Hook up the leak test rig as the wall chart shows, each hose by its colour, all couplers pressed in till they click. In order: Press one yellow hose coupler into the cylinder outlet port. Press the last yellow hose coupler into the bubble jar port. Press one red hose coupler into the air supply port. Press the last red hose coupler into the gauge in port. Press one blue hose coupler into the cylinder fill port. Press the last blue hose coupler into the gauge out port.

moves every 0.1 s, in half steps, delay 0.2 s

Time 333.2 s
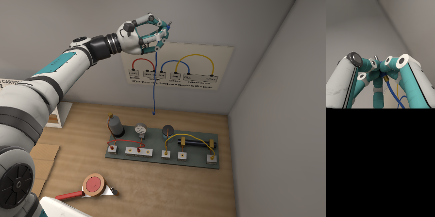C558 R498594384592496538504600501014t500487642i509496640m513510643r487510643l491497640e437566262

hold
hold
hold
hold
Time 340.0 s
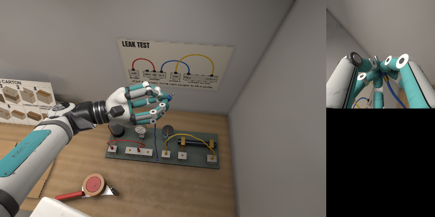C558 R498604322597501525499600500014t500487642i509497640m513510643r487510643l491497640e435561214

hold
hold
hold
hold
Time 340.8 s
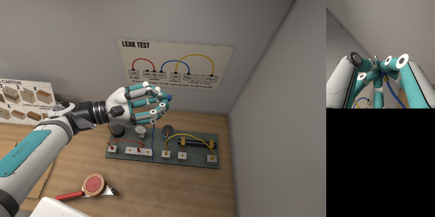C558 R498604322597501525499600500014t500487642i509497640m513510643r487510643l491497640e435561214

hold
hold
hold
hold
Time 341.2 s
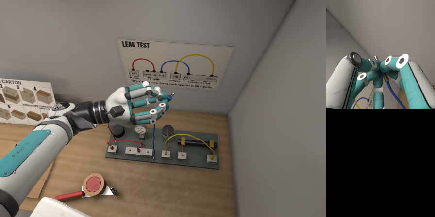C558 R498604322597501525499600500014t500487642i509497640m513510643r487510643l491497640e435561214

hold
hold
hold
hold
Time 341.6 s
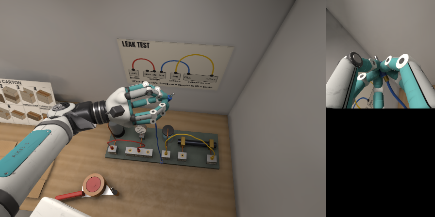C558 R498604322597501525499600500014t500487642i509497640m513510643r487510643l491497640e435561214

hold
hold
hold
hold
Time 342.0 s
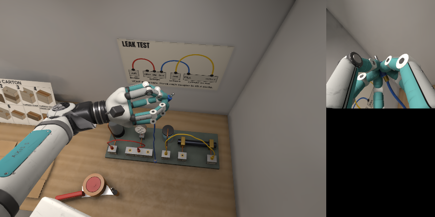C558 R498604322597501525499600500014t500487642i509497640m513510643r487510643l491497640e435561214

hold
hold
hold
B499502500
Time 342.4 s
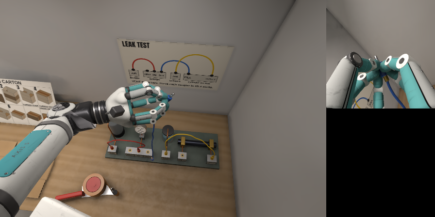C558 R498604322597501525499600500014t500487642i509497640m513510643r487510643l491497640e435561214

B495509500
B491517500
B486525500
B483532500
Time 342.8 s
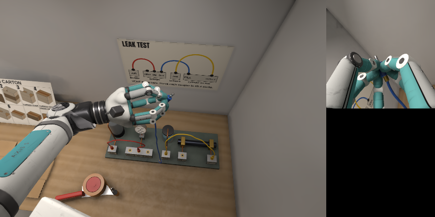C558 R498604322597502525498600500014t500487642i509497640m513510643r487510643l491497640e433561214

B480538500
B478541500
B476543501
B476544501
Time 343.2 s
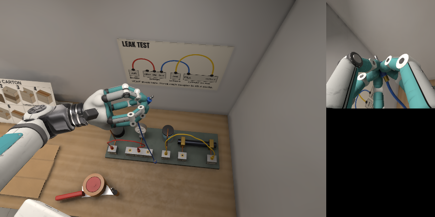C558 R482604320597501525499600500014t500487642i509497640m513510643r487510643l491497640e418561212

B477543500
B479539500
B481534500
B484528500
